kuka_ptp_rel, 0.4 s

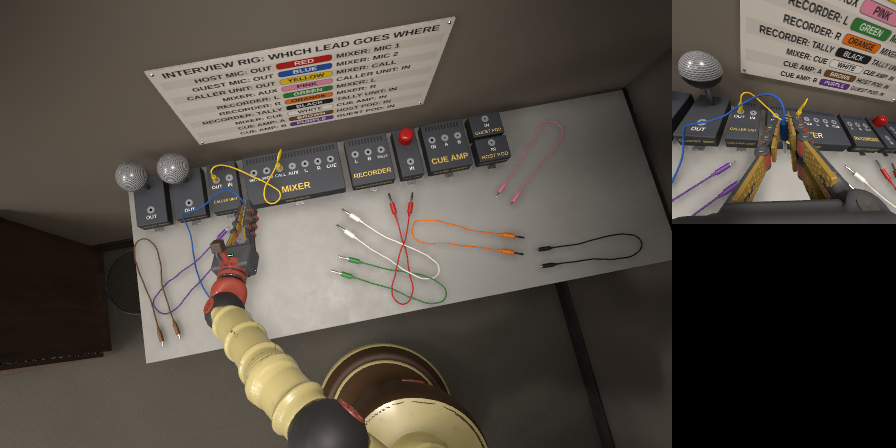R joints -57 9 55 79 -101 46 -62, 571 472 175, 88 6 -47, 22 -93 29, 12. Torso joints 196. Base. Camera 327 219 1294, 21 3 -98, 11 -99 -1

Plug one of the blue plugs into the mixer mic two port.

PTP_REL {A1 8.29, A2 2.27, A3 10.39, A4 -9.15, A5 -26.56, A6 5.66, A7 25.43}
GRIP(0.0)
